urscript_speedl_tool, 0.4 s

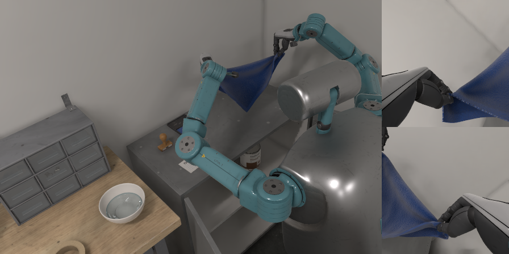R 294 656 1310, -19 95 25, -51 -31 80, 0, tips 14 37 124, 21 50 126, 3 50 125. L -15 655 1211, -13 81 57, 16 58 -80, 0, tips 15 -39 125, 22 -50 126, 4 -47 125. Camera 1735, -7 61 79, 99 12 0

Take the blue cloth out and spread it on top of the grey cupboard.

speedl(in_tool([-0.014, 0.003, 0.021, 0.00, -0.07, 0.15]), a=5) # right
rq_move(255) # right
set_thumb([0.000, 0.000, 0.000]) # right
set_index([0.000, 0.000, 0.000]) # right
set_middle([0.000, 0.000, 0.000]) # right
speedl(in_tool([0.010, -0.093, 0.094, 0.05, 0.04, 0.09]), a=5) # left
rq_move(255) # left
set_thumb([0.000, 0.000, 0.000]) # left
set_index([0.000, 0.000, 0.000]) # left
set_middle([0.000, 0.000, 0.000]) # left
